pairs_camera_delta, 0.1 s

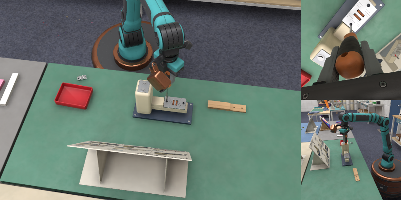R 68 -89 1310, 2 55 83, 72 57 -39, 33. Camera 1295, -2 -55 -83

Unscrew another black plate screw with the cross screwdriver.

position x=+0 y=+2 z=-1 rotation rx=+0.7 ry=+19.0 rz=+28.8 grip=-9
